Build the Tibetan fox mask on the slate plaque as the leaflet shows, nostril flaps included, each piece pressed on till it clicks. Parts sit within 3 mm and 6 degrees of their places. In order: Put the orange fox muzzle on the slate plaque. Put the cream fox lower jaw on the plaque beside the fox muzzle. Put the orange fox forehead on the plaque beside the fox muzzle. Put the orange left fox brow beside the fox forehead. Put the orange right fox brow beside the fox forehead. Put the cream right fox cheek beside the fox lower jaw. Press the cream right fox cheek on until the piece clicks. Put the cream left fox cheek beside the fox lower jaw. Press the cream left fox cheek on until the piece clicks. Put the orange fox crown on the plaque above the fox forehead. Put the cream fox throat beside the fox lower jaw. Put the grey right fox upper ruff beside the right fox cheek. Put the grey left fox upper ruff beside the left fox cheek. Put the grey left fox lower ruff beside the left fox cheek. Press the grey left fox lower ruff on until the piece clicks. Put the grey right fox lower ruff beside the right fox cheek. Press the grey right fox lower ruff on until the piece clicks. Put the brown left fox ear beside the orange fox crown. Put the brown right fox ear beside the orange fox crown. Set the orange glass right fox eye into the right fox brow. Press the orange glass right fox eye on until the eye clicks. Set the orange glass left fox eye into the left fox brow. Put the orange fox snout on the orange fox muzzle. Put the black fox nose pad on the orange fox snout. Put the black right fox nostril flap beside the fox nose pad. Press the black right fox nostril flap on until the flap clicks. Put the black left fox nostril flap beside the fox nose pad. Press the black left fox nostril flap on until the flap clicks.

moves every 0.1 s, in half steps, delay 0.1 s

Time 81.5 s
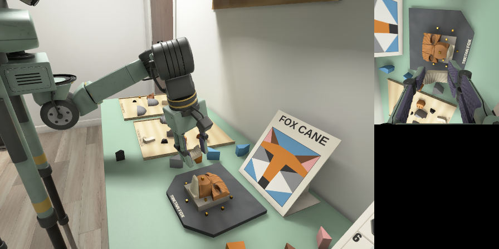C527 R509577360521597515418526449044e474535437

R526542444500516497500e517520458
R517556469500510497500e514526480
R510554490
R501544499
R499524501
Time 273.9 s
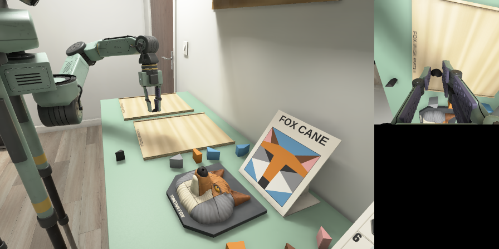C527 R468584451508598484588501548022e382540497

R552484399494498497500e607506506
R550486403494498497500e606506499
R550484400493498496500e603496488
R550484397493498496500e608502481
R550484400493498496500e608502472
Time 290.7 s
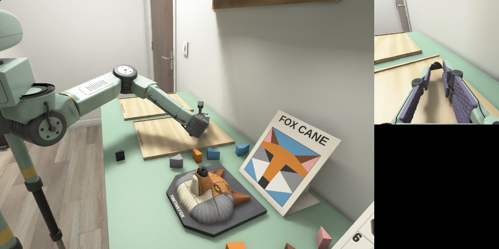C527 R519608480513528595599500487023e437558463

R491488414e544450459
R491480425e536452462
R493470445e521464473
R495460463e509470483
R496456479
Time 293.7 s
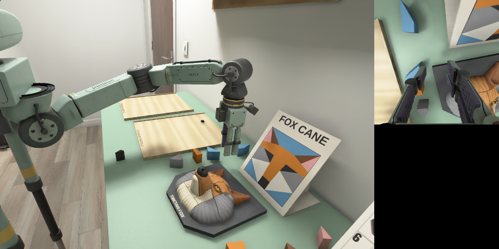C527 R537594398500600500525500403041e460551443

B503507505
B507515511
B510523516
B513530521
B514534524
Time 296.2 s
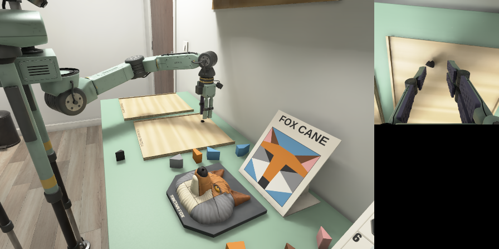C527 R523601479500600500544500410041e439555510

hold
hold
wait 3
R499498499
hold
hold
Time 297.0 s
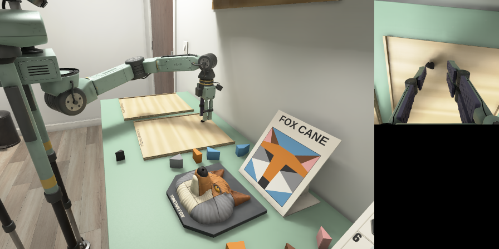C527 R523602479500600500544500410041e439555510

hold
R506502492
R510502482
R511502477e516494487
R510502479
R507506487
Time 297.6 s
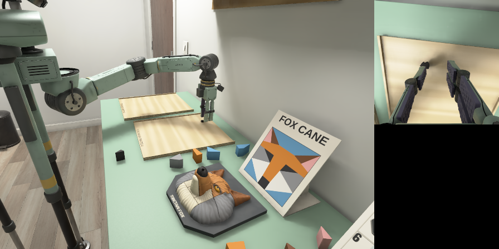C527 R524603476500600500544500410041e441555508

R503512494
R500514500
R500514500
R500508500
R500504500
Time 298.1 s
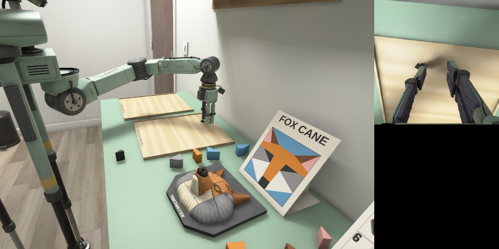C527 R525605475500600500544500410041e442556508

hold
hold
R500502500
R500506500
R500510500
R499510501
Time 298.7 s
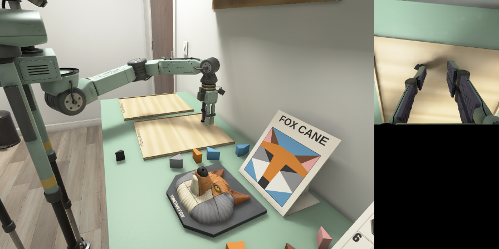C527 R525606475500600500544500410041e442557508

R499510501
R500496500
hold
R501498499
hold
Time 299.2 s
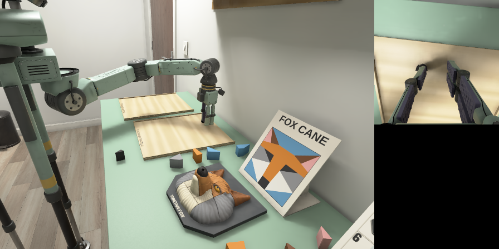C527 R525607475500600500544500410041e442557508

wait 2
R500498500
R499494501499502501500
R499488510
R497480517500500500500
R496476521
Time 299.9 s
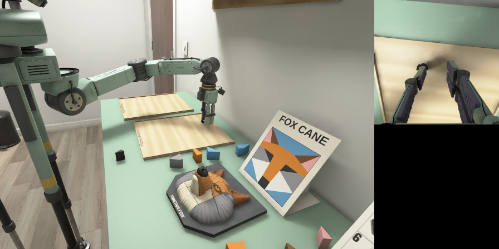C527 R525605476500600500543500410041e441556508

R496476524
R496478524
R497480520
R499486513
hold
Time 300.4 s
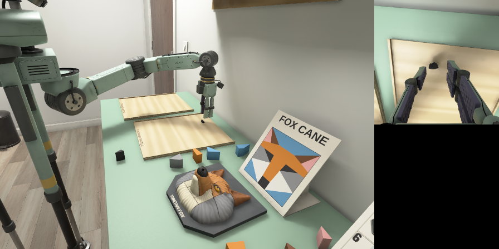C527 R524599481500600500544500410041e439554509

hold
hold
hold
R501500501494494511492
R501502504487488521500e530500476
R503504506484486527500e536492468
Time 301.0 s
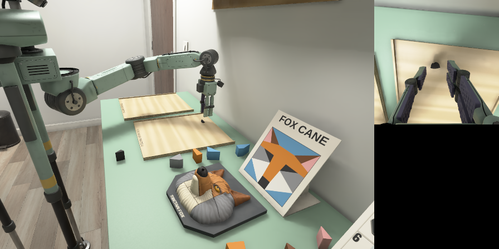C527 R524599482497600498545500411039e441554508

R501504507487486524500e536490468
R500518503493492516500
R500536500e506514497
R500546500e500516506
R500540500
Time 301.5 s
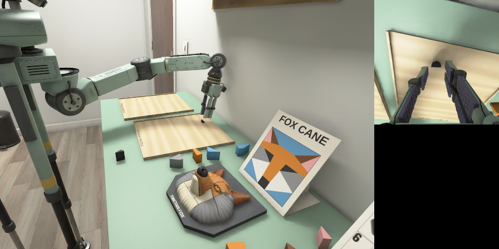C527 R524603483481597488553500415033e447555503

R500526500
hold
hold
R500500500500500500481
hold
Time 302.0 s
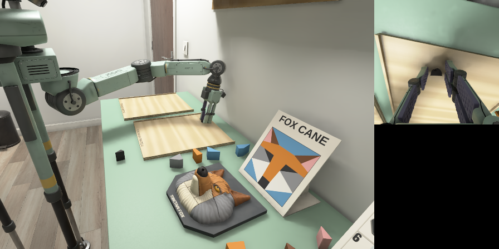C527 R524609483481597488553500415033e447557504

hold
hold
hold
hold
hold
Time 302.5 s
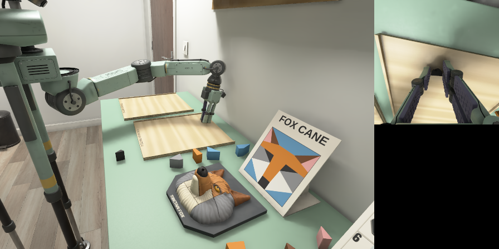C527 R524609483481597488553500415024e447557504

hold
R499478501500500497500
R497460503504502493500
R493454510513506476500
R487462515520510461500e423460550
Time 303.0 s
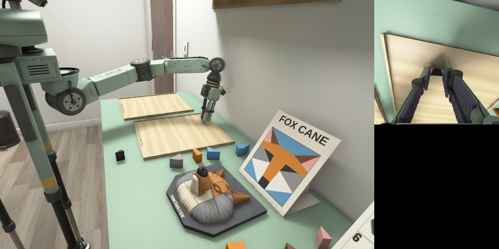C527 R524605483483598489552500415023e445555504

R481468521526514449500e399460560
R479470521527516445500e389472559
R480474520524518442500e384488556
R480480520522518442500
R480484520519516442500
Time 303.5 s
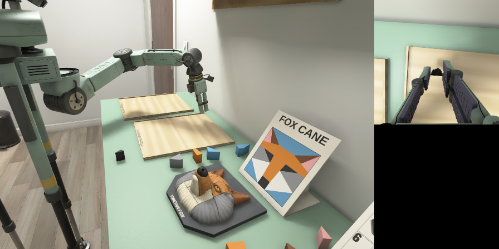C527 R519596489534593513539498408023e414548521

R480490520519516442500
R481492518517518441500
R480494517516518439500
R480496517513516439500
R482500515512514444500
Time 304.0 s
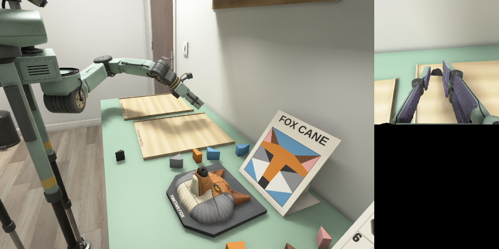C527 R514593494579559517523497403023e384566529

R484500513509512452500
R487500510506510463500
R493502507504506479500
hold
hold
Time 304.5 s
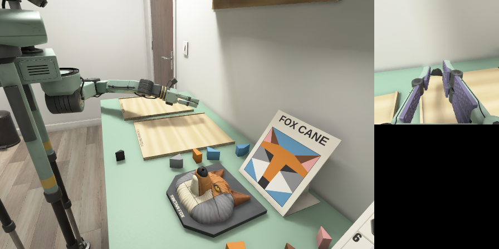C527 R510592496595528512513497401023e370587527

R500502500
hold
B497503496
B492508488
B487515479
B482521472
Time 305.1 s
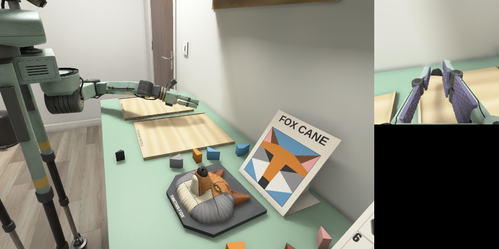C527 R510593494595529510512497401023e370587527

B477526465
B473531458
B470535452
B467539447
B464542443
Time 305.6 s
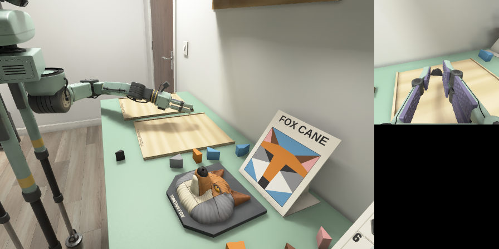C527 R500593473596529496496497400023e368587527

B463544441
B463544441
B464544441
B464544441
B465542443
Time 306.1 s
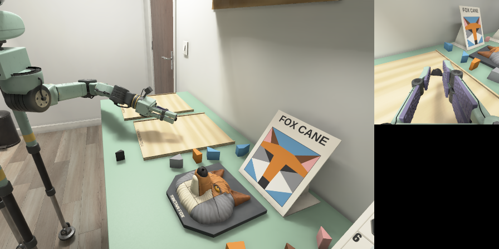C527 R484593449593529477477497403023e365587527

B467538448
B470536451
B474531458
B477527464
B482520472
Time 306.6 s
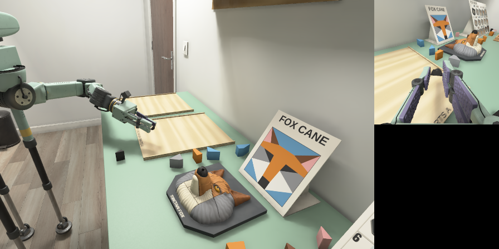C527 R464593429587529460459497409023e362587529

B487514480
B492509487
hold
hold
hold
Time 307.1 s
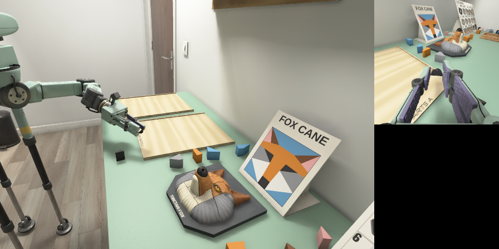C527 R456592423584529454453497412023e361587530

hold
hold
hold
R499526501
R499550501500498500500
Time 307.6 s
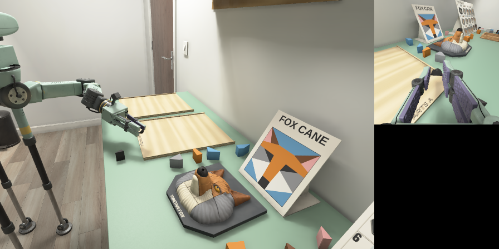C527 R457593423584529454453497412023e361587529

R500558503
R500550500
R500528500
hold
hold
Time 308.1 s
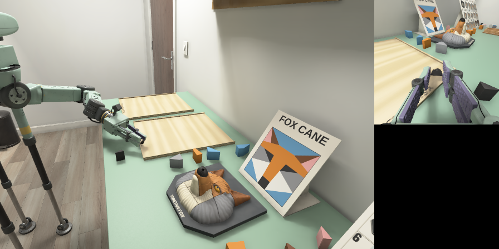C527 R457604423584529455454497411023e358597528

hold
Re501494501
Re506464509
Re510438513
Re514428509
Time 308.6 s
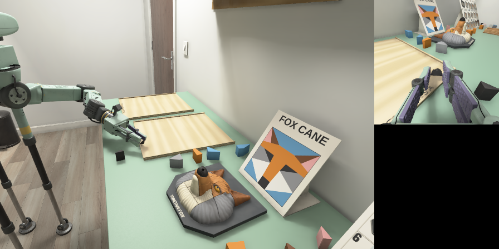C527 R457604424584529455454497411023e359594529

Re514426506
Re511426506
Re508440503
Re506466500
R500500500
